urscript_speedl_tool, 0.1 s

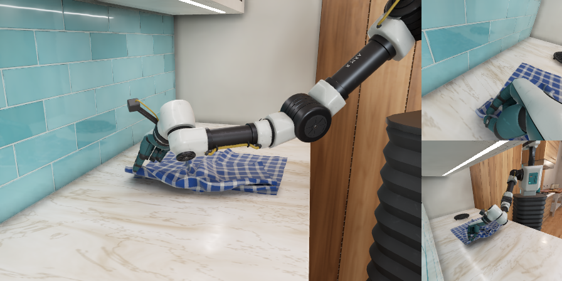R -198 325 886, -52 86 0, -9 -5 99, 0, tips 15 41 123, 16 55 124, 7 45 63, -10 43 56, -22 42 51. Camera 376, 0 27 96, 100 0 0

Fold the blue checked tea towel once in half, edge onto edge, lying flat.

speedl(in_tool([0.035, -0.072, 0.038, 0.20, 0.11, -0.23]), a=5)
rq_move(255)
set_thumb([0.000, 0.000, 0.000])
set_index([0.000, 0.000, 0.000])
set_middle([0.000, 0.000, 0.000])
set_ring([0.000, 0.000, 0.000])
set_little([0.000, 0.000, 0.000])
